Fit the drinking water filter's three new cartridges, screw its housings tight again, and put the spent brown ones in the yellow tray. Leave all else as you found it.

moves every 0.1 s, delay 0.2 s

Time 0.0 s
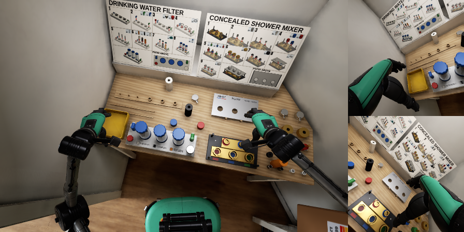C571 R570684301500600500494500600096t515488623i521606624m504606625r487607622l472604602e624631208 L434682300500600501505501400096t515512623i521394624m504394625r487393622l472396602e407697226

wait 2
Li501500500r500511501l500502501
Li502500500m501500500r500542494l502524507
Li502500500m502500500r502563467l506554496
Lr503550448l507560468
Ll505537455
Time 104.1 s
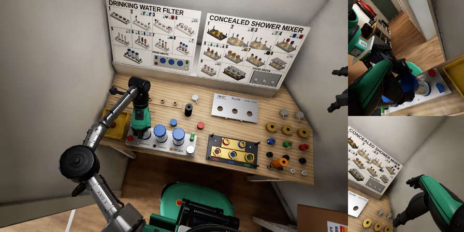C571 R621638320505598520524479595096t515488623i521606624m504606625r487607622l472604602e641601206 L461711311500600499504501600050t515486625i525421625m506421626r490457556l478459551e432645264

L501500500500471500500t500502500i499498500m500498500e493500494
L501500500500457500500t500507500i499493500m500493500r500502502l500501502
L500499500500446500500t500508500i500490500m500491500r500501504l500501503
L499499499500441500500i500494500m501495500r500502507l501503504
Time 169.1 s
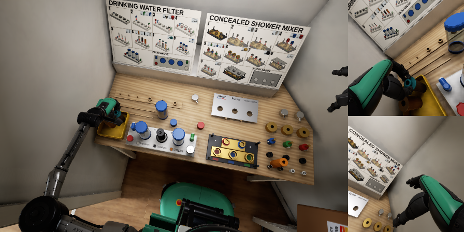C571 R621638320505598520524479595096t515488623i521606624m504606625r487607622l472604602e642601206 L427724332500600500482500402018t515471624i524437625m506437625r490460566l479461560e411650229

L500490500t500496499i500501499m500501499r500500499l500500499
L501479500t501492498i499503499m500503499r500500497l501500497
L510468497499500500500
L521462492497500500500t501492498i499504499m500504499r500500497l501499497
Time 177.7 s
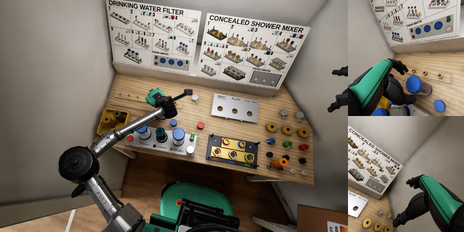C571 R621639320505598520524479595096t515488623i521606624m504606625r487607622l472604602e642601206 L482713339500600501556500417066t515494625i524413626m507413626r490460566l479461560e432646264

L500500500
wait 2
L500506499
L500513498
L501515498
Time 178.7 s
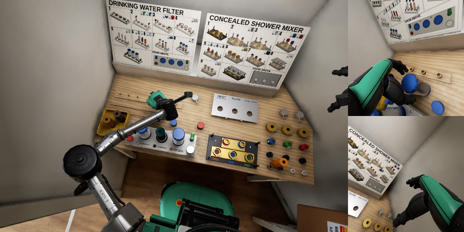C571 R621638320505598520524479595096t515488623i521606624m504606625r487607622l472604602e642601206 L482720339500600501557501418066t515494625i524413626m507413626r490460566l479461560e433648265

hold
hold
Lt500495500i500503500m500505500
Lt500490500i500509500m500510500
Lt500488500i500511500m500512500
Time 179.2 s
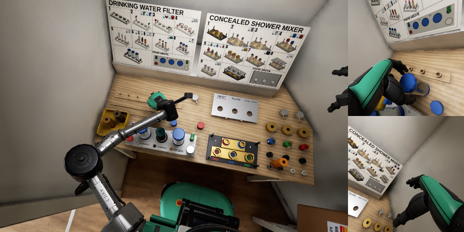C571 R621638320505598520524479595096t515488623i521606624m504606625r487607622l472604602e642601206 L482720339500600501557501418064t515493625i524413626m507414626r490460566l479461560e433649265

Lt500489500i500511500m500511500
Lt500497500i499501500m500503499
Lt501479496i498507498m499510496r500500498l500499498
Lt503462490i498515497m499517494r500500497l500500497
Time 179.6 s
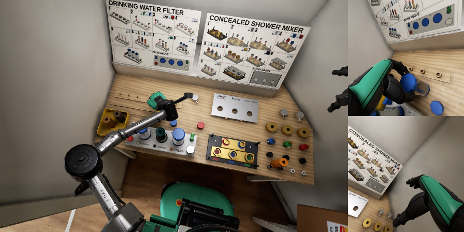C571 R621638320505598520524479595096t515488623i521606624m504606625r487607622l472604602e642601206 L482720339500600501557501418050t515487625i524422626m507422626r490460566l479461560e433649265

Lt504457486i498519496m499521493r500500497l501500497
L500495500t504456484i498523495m500524492r500500497l501500497
L500486499m500525492r500500497
L499474499t503457485r500500497l500500498e498489498
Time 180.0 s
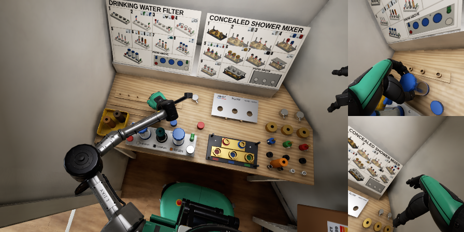C571 R621638320505598520524479595096t515488623i521606624m504606625r487607622l472604602e642601206 L482720339500600501557501418047t516484624i524422625m505421625r490460563l479461557e433648265

L499461498499499500500r500500497l500500498
L499451496
L500449492500498501500t502458486i498521496m500523493r500499497l500499498
L500449487500496501500t502460487l500499498
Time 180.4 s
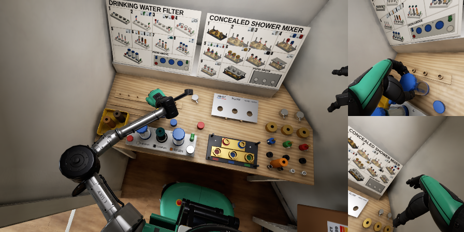C571 R621638320505598520524479595096t515488623i521606624m504606625r487607622l472604602e642601206 L482705338500600501558500418047t516484625i524422625m506422625r490460559l479461554e431643263

L499451480500494500500t502461487i498520496m500522493
L498456473499491500500t503462488i497519496r499499499l500499499
L498466464499488500500t503463488e495488492
L499475458499486500500t503463489m499521494r500499499l500499499
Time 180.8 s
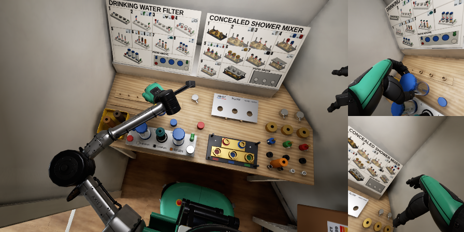C571 R621639320505598520524479595096t515488623i521606624m504606625r487607622l472604602e642601206 L481684330500600501564501424047t515484625i525422625m507421625r490459557l479459552e429639260

L499483456499486500500
L499490461499487501500
L500500469499490501500r499499499
L500508479499493500500
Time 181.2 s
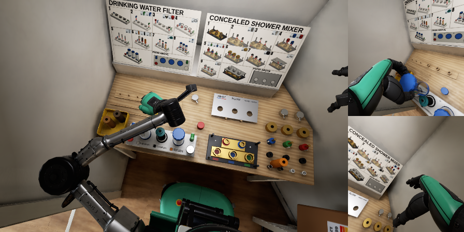C571 R621638320505598520524479595096t515488623i521606624m504606625r487607622l472604602e642601206 L481676314500600501577501436047t515484625i524422625m506421626r490458556l478458551e426637256

L500514490
L500516497
L501513500
L501509500
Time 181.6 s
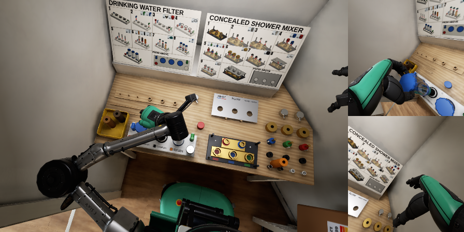C571 R621638320505598520524479595096t515488623i521606624m504606625r487607622l472604602e642601206 L481680307500600501582501443047t515484624i524422625m506421626r489457556l478458551e425638256

hold
hold
hold
L500500500
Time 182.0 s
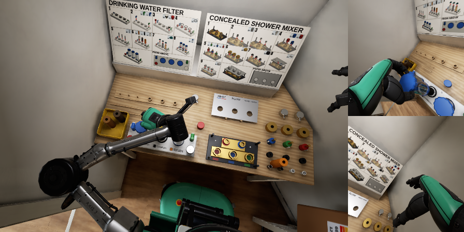C571 R621638320505598520524479595096t515488623i521606624m504606625r487607622l472604602e642601206 L481684307500600501582501443047t515484624i524422625m506421626r489457556l478458551e425639256

L501502500501500499500
L501503500501500498500
L500504500
L500504500
L500504500
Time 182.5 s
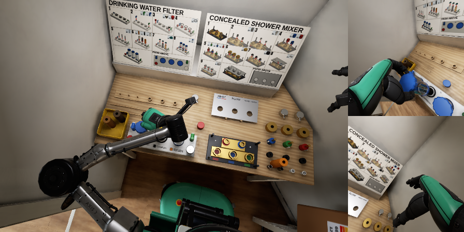C571 R621638320505598520524479595096t515488623i521606624m504606625r487607622l472604602e642601206 L482685307501600501582500443047t515484624i524422625m506421626r489457556l478458551e425640256

L500503500
L500503500
L500504500
L500504499
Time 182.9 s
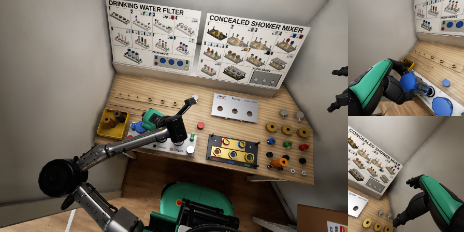C571 R621638320505598520524479595096t515488623i521606624m504606625r487607622l472604602e642601206 L482686307502600501582500443047t515484624i524422625m506421626r489457556l478458551e425640256

L500503499
hold
hold
hold
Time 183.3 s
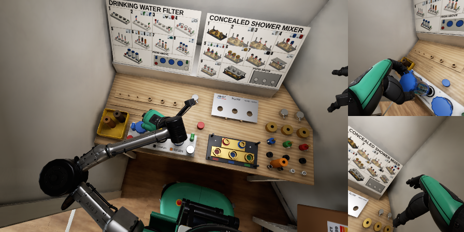C571 R621638320505598520524479595096t515488623i521606624m504606625r487607622l472604602e642601206 L482688307501600501582500443047t515484624i524422625m506421626r489457556l478458551e425641256

L500510500500493500500
L500521500500484500500
L500530500500471500500e518503520
L500535500500462500500e522505523
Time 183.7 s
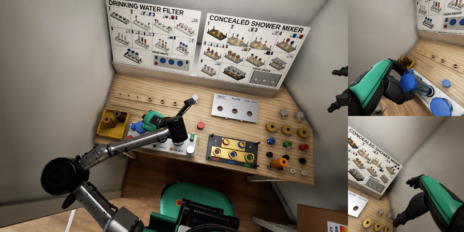C571 R621638320505598520524479595096t515488623i521606624m504606625r487607622l472604602e642601206 L482694307501600502590499457047t515484624i524422625m506421626r489457556l478458551e427642258

L500533500500466501500
L500528499500476500500
L500519499500488500500
L500512499
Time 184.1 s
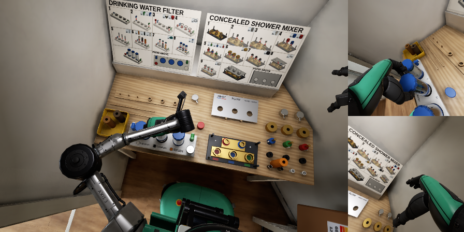C571 R621639320505598520524479595096t515488623i521606624m504606625r487607622l472604602e642602206 L482707307500600502600500497047t515484624i524422625m506422626r489457556l478458551e434645266

hold
hold
hold
hold
